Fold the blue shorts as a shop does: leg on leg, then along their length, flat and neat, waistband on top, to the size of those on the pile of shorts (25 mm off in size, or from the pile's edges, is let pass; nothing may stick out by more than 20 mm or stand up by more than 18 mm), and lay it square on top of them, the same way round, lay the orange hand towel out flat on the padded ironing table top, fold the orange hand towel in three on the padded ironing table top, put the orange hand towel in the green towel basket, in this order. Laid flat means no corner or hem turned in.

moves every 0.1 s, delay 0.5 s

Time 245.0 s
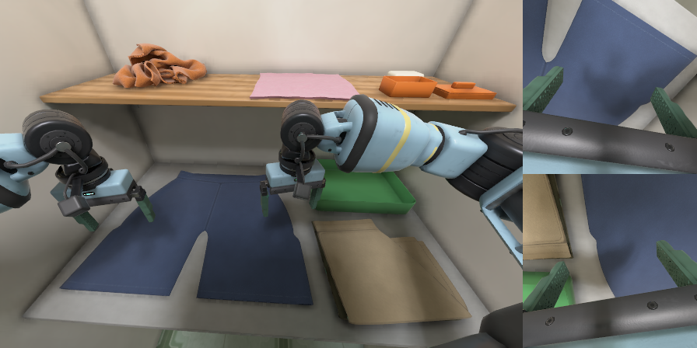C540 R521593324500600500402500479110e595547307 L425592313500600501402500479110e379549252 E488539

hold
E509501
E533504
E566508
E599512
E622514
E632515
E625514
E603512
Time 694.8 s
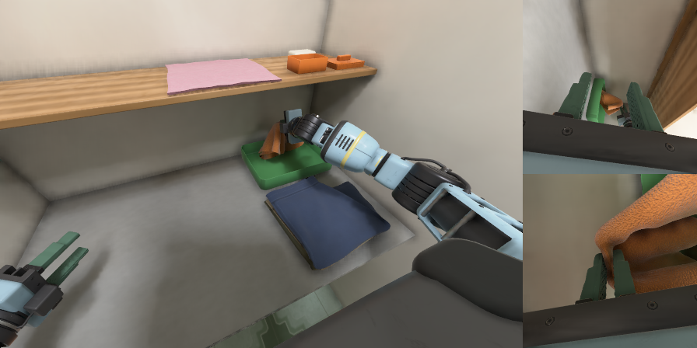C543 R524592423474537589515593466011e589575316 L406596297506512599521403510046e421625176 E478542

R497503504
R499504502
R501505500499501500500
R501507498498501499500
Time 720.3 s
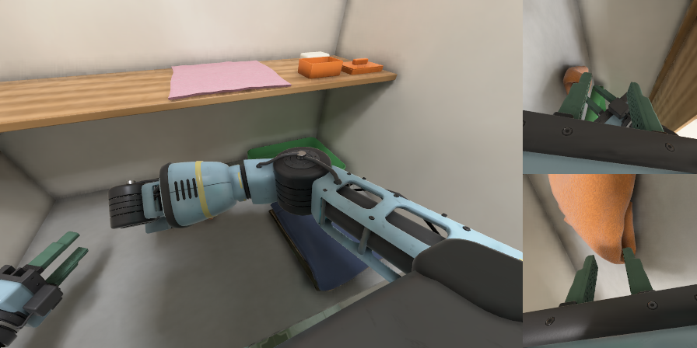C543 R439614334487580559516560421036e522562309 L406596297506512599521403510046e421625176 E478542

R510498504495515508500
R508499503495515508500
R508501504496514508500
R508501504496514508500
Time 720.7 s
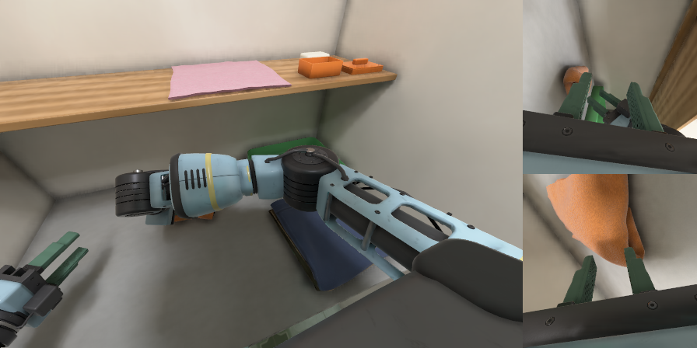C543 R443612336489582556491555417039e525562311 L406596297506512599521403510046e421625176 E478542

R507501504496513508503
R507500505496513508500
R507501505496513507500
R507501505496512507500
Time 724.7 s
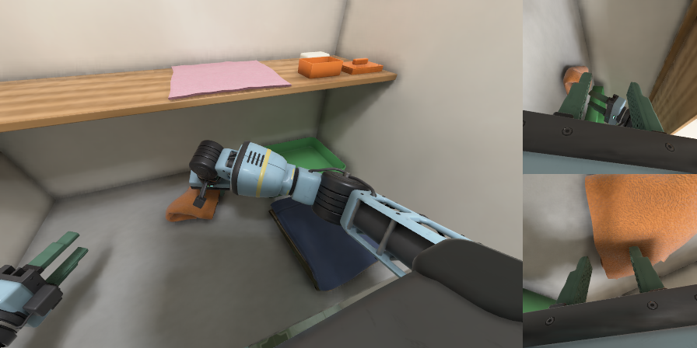C543 R462624356482593533402484491048e545580314 L406596297506512599521403510046e421625176 E478542

R501509501499501501500
hold
hold
hold
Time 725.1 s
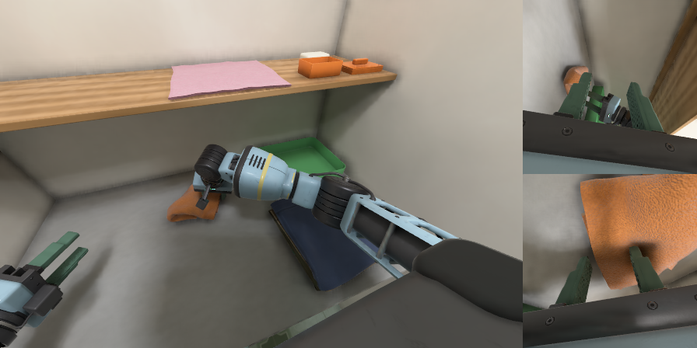C543 R462629356480594529402481493051e545582313 L406596297506512599521403510046e421625176 E478542

hold
R501504500
R502506500499500498500
R502508501
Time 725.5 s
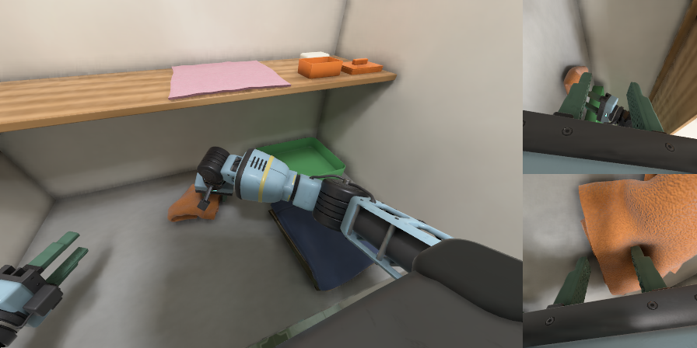C543 R462630356479593528402480494052e545583313 L406596297506512599521403510046e421625176 E478542

R502509501
R502509500
R501500501500500499500
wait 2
R500503500500500498500
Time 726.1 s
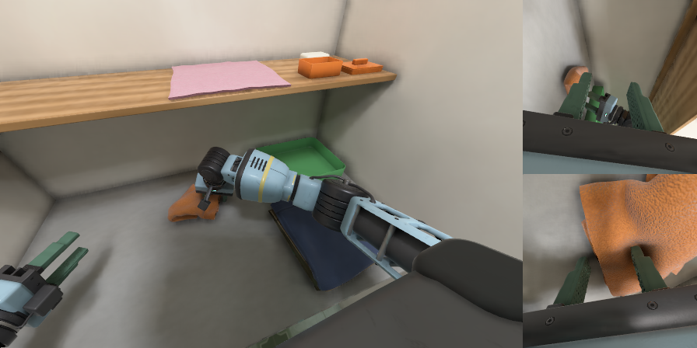C543 R462631357479594528402480494052e545584313 L406596297506512599521403510046e421625176 E478542

hold
hold
R502500500500500497500
R502497500
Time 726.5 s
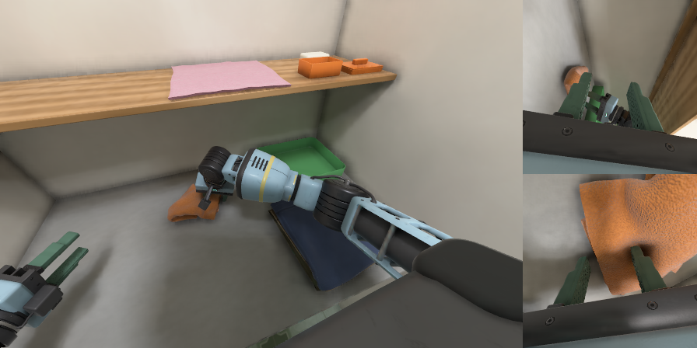C543 R463631357478594528402479494052e545584313 L406596297506512599521403510046e421625176 E478542

R501497500
R501498500500501500495
R503499501500501502500
R506501501500500503497
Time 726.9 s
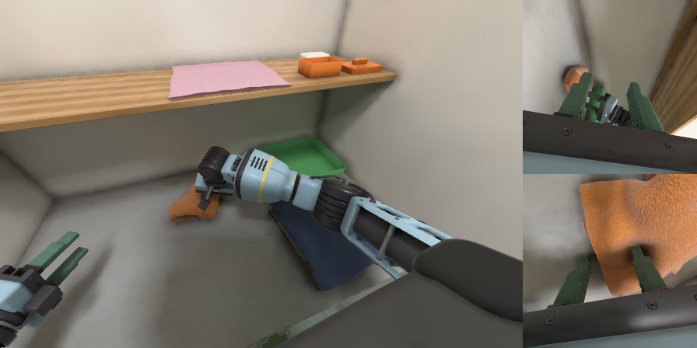C543 R463631356479594528402480494052e545583313 L406596297506512599521403510046e421625176 E478542

R506503500
R504504500500500501500
R501505500
R500505500
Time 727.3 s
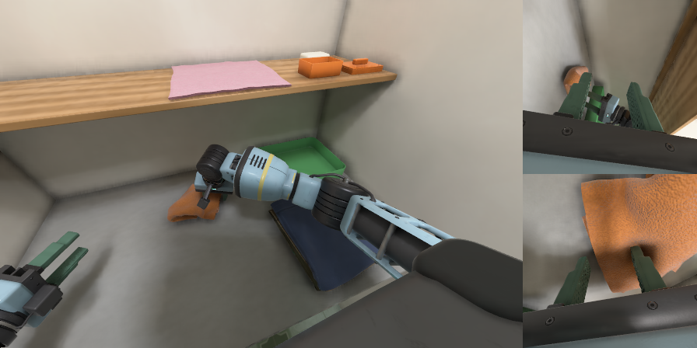C543 R463629356480594528402481495047e546583313 L406596297506512599521403510046e421625176 E478542

hold
hold
hold
R500502500499500500500
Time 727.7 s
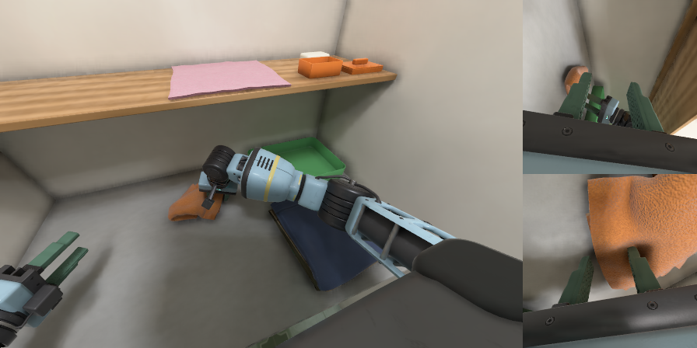C543 R465630357477593528403478495044e549585313 L406596297506512599521403510046e421625176 E478542

R500502500499500501500
R500502500500500501500
R500503500
R500504500
R500504500
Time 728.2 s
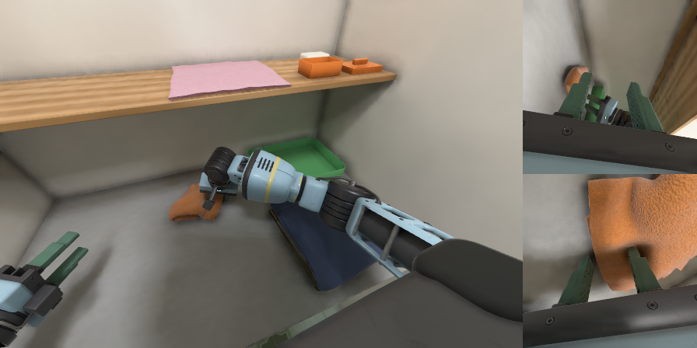C543 R465631357477593528403477495044e549585313 L406596297506512599521403510046e421625176 E478542

R500504500
R500505500
R501505500
R501506500
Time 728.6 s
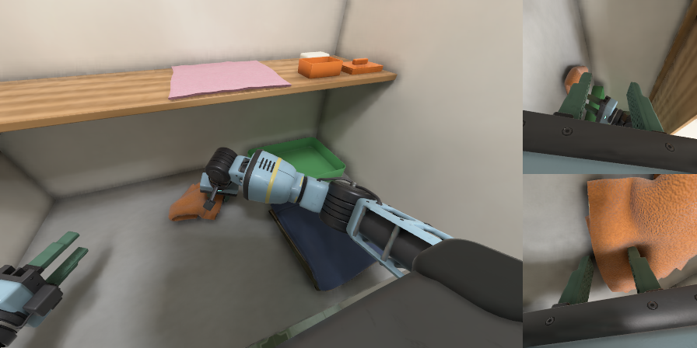C543 R465631357475593528403476495044e549586313 L406596297506512599521403510046e421625176 E478542

hold
R500500500500500500500
R500500500500500499500
hold
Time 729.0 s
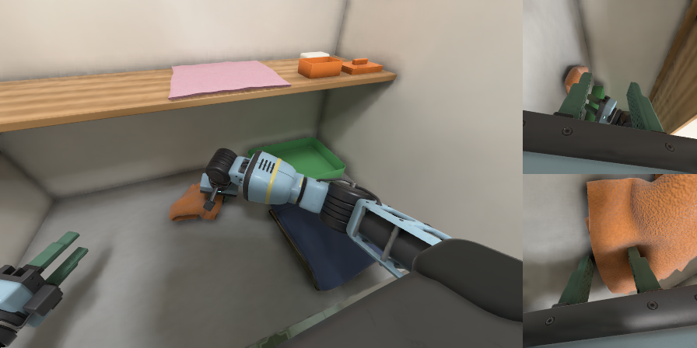C543 R465632357475593528403475495044e549586313 L406596297506512599521403510046e421625176 E478542

R500502500
hold
hold
hold
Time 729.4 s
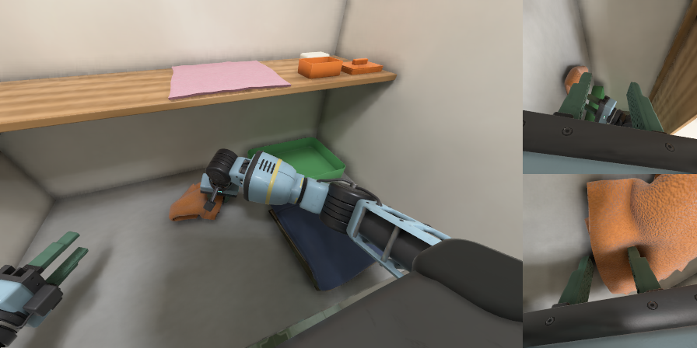C543 R465632357474592528403475495044e550586313 L406596297506512599521403510046e421625176 E478542

R500504500499500501500
R500505500499500503500
R500505500500500504500
R500505500500500504500
R500505500500500504500
R500506500499500503500
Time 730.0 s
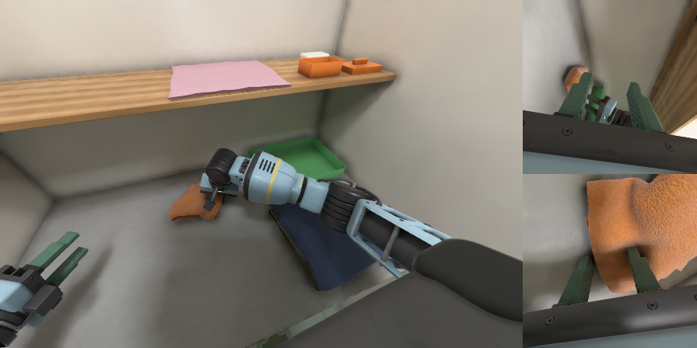C543 R465632357474593528403474495044e550586313 L406596297506512599521403510046e421625176 E478542

hold
R500506500
hold
R500505500500500500496
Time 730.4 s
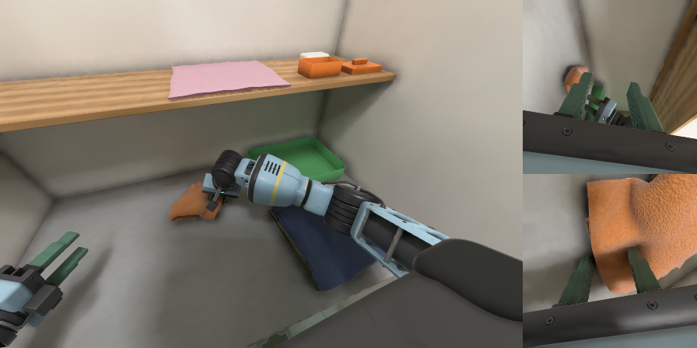C542 R465632357468590528406468495044e553588313 L406596297506512599521403510046e420625176 E478542

R499505500500500502500
R497504500499500504495
R496505500499500505500
R496504500500499505495
R495504500500499506500
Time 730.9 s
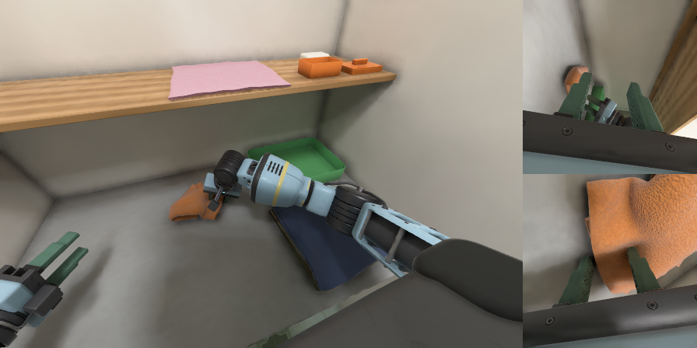C543 R465632357467590527406467495043e554589312 L406596297506512599521403510046e420625176 E478542

R496504501500500506496
R495504500499500506500
R495503500499500506495
R494504500500500505500
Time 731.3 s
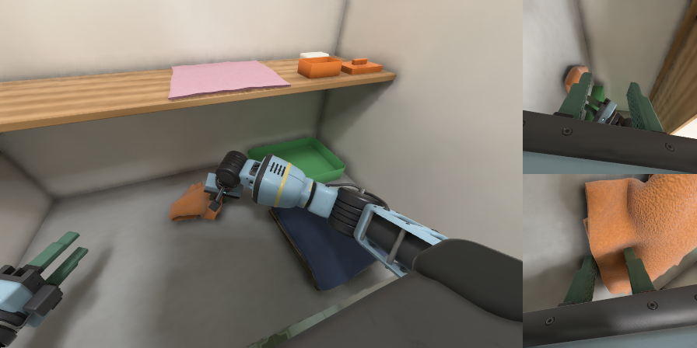C542 R464632357462588527408462495031e556590312 L406596297506512599521403510046e420625176 E478542

R496504501500500503495
R495504500
R496503500500500501496
R496504500
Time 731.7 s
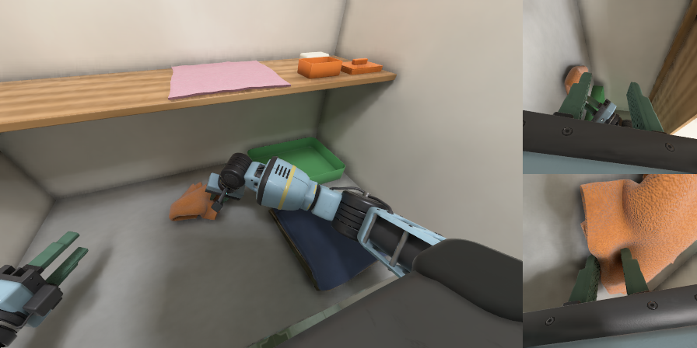C542 R463632357455585526411454495024e558592311 L406596297506512599521403510046e420625176 E478542

R497503500500500500492
R496503500500500500492
R496503500500500500494
R497503500500500500494
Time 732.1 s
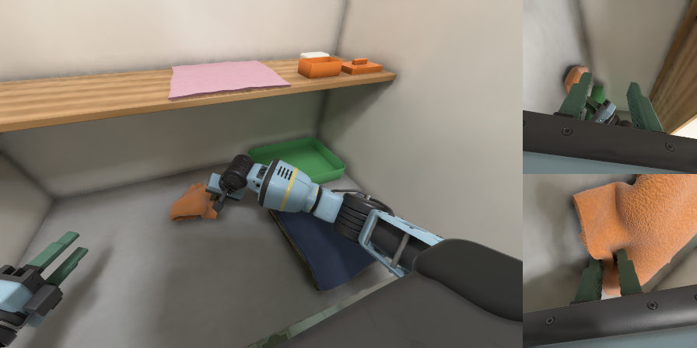C543 R462632356452584526413451496016e558593310 L406596297506512599521403510046e420625176 E478542

R497504500500500499495
R498504500500499499495
R498504500500499500495
R498504500500500500500
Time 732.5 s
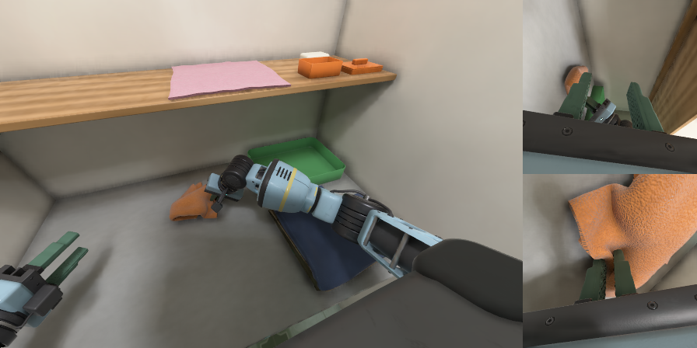C543 R461632357451583526413450496010e558593310 L406596297506512599521403510046e420625176 E478542

hold
hold
R499500500500500499500
R499499500501500498500
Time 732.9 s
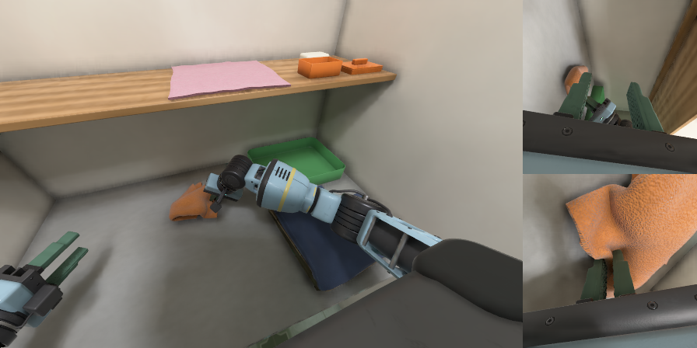C543 R461632357451583526413451495010e557593310 L406596297506512599521403510046e420625176 E478542

R499498500501499497500
R500496500501499497500
R502494500501500497500
R503493501501500497500
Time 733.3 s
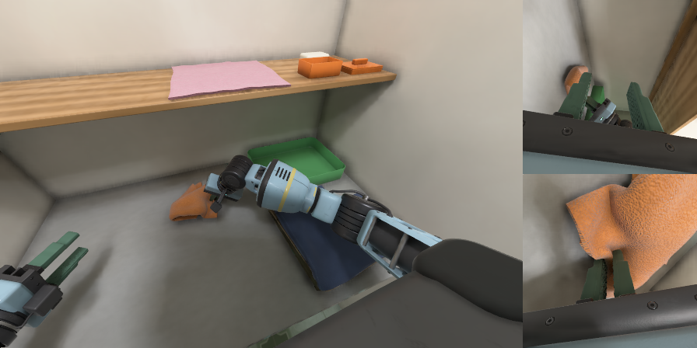C543 R461632357451583527413451495009e557593310 L406596297506512599521403510046e420625176 E478542

R504492502502500497500
R504491502502499497500
R505491503502499496500
R506491503503499496500
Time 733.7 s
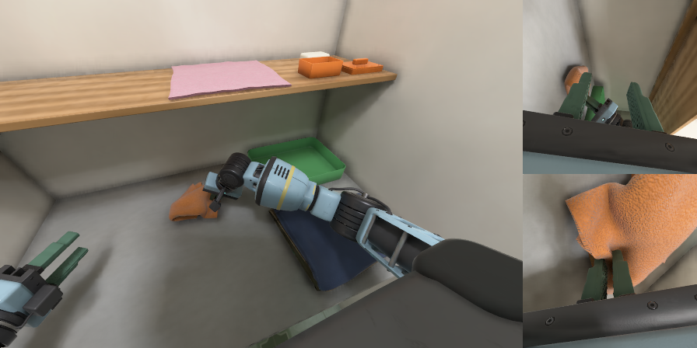C543 R462630356455585528411454494009e557591311 L406596297506512599521403510046e421625176 E478542

R507491503503499495500
R508490504503498495500
R508491506503498495500
R509492506504498495500
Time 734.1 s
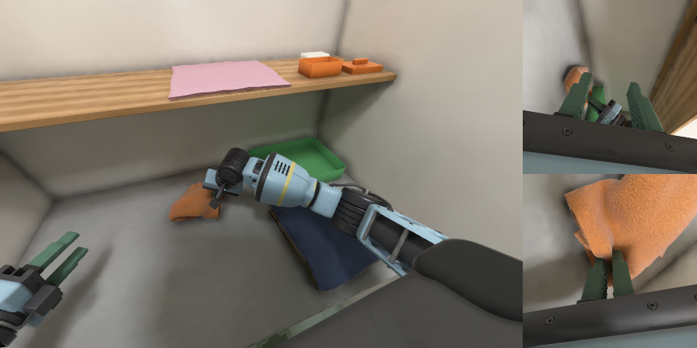C543 R464626357458586530409459492009e557589312 L406596297506512599521403510046e421625176 E478542

R509491507504498496500
R510492507503498496500
R510494507503498496500
R509494507503498496500
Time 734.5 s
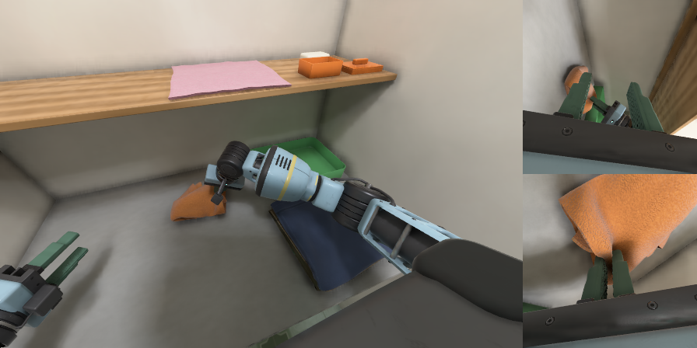C543 R467622359464587533407466488009e558586314 L406596297506512599521403510046e421625176 E478542

R508494507502498497500
R507495506502499497500
R505498503
hold
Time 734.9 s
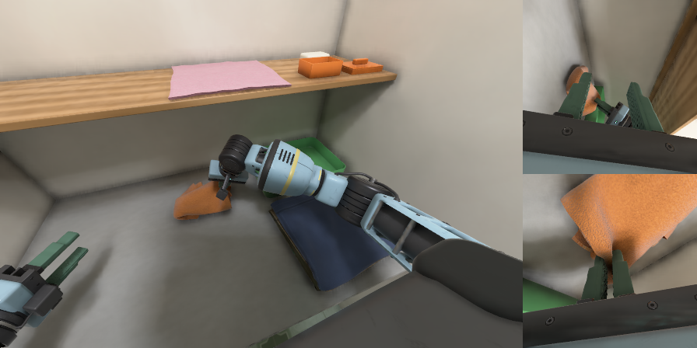C543 R471618362468587537405472483009e560584316 L406596297506512599521403510046e421625176 E478542

R500500500
hold
hold
R502498502502499500500
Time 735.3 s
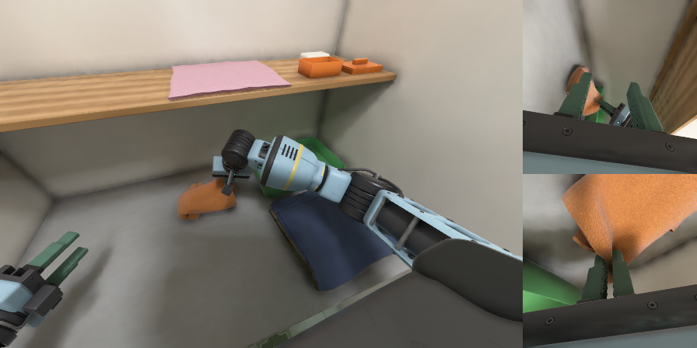C543 R474616364471587539405477481009e561582316 L406596297506512599521403510046e421625176 E478542

R504495505503499499500
R506494506504499498500
R507494507504499498500
R508494507505498498500
R508493508505498498500e509493503
R509492508505498498500
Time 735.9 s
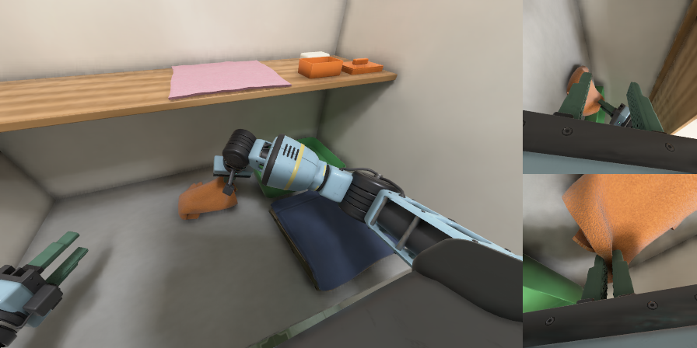C543 R475615365471587540405477480009e562581317 L406596297506512599521403510046e421625176 E478542

R509492509506498498500
R510493510506498498500
R511493510506499498500
R512493510507499498500
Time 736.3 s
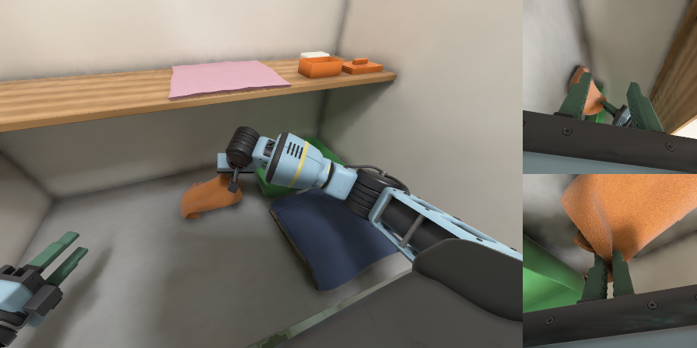C543 R478613369472584546405482476009e564579318 L406596297506512599521403510046e421625176 E478542

R512494511507498498500
R512495511507497498500
R513495512507498499500
R514495512506498499500
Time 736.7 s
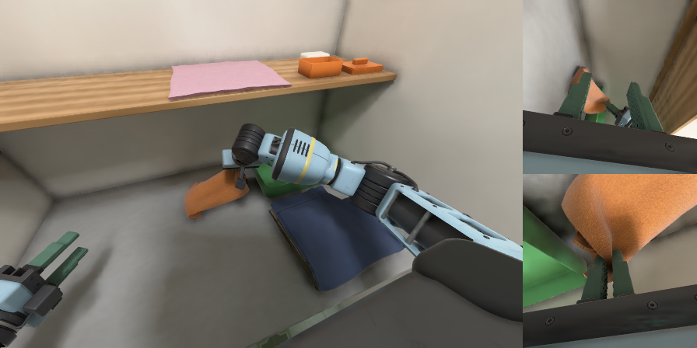C543 R483609373473581552405487472009e568578318 L406596297506512599521403510046e421625176 E478542

R514494512506498499500
R514495512506498499500
R514496512505498499500
R515496511505499499500
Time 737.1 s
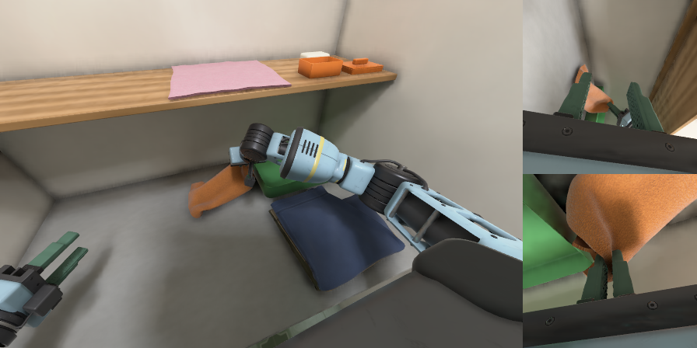C543 R488607378473575560406492468009e574577318 L406596297506512599521403510046e421625176 E478542

R514497510504499498500e512495499
R514499509503499498500
R514500508
R513501507501500498500
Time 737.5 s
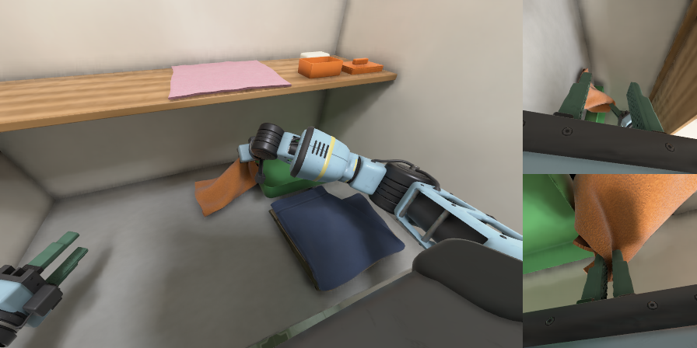C543 R494604383472571565407496465008e579577318 L406596297506512599521403510046e421625176 E478542

R512500506
R511501506500500498500
R511501506500500498500
R510501505500500498500
